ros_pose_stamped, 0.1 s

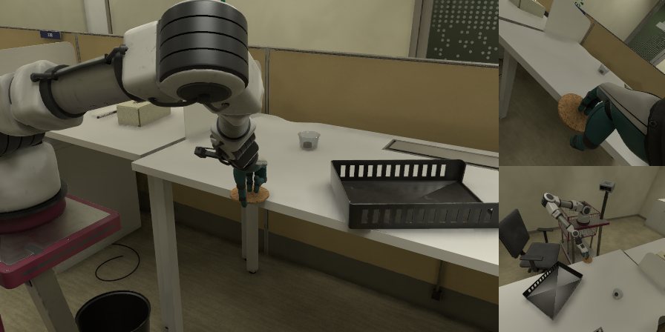R 724 -301 21, 12 3 -99, 96 25 12, 50, tips 15 14 124, 23 79 125, 6 79 125, -10 40 66. Camera -112 -856 504, 77 51 -38, 55 -84 -1
pose: {position: {x: 0.7243, y: -0.3006, z: 0.0209}, orientation: {x: 0.609, y: 0.791, z: 0.047, w: 0.038}}
gripper: {position: 0.0500}
thumb: {thumb_x: 0.0148, thumb_y: 0.0140, thumb_z: 0.1243}
index: {index_x: 0.0235, index_y: 0.0788, index_z: 0.1252}
middle: {middle_x: 0.0061, middle_y: 0.0791, middle_z: 0.1250}
ring: {ring_x: -0.0098, ring_y: 0.0400, ring_z: 0.0659}

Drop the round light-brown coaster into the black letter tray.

pose: {position: {x: 0.7164, y: -0.3024, z: 0.0138}, orientation: {x: 0.604, y: 0.784, z: 0.113, w: 0.088}}
gripper: {position: 0.0499}
thumb: {thumb_x: 0.0148, thumb_y: 0.0138, thumb_z: 0.1243}
index: {index_x: 0.0234, index_y: 0.0783, index_z: 0.1252}
middle: {middle_x: 0.0059, middle_y: 0.0799, middle_z: 0.1248}
